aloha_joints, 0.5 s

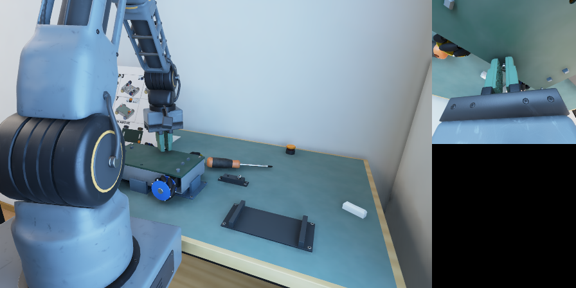R joints -9 22 116 -1 43 147, 460 59 85, 0 -1 -100, -67 74 -1, 10. Torso joints 516. Base. Camera -190 -256 362, 91 23 -35, 26 -97 3
[-0.151, 0.383, 2.016, -0.015, 0.746, 2.571, 0.10, 0.516, 0.000, 0.000, 0.000]

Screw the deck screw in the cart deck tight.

[-0.152, 0.382, 2.018, -0.016, 0.743, 2.410, 0.19, 0.516, 0.000, 0.000, 0.000]
